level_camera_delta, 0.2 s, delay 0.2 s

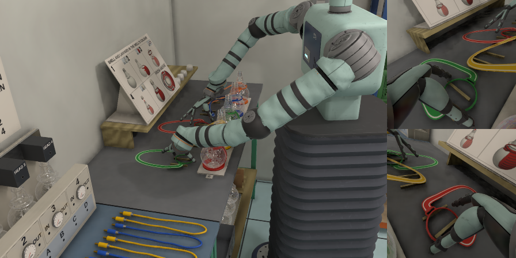R 2 772 1533, 9 92 -39, -99 4 -12, 81, tips 14 -8 104, 18 91 104, 4 132 82. L -74 775 1239, 31 88 34, 81 -6 -58, 81, tips 13 10 103, 18 -88 104, 4 -129 85. Base. Camera 1596, -2 47 88, 100 5 0

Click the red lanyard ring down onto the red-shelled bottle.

R500513499501501500500t500500500i500501499m500500500 L500512501500500500500t500500500i500499500 B500500500
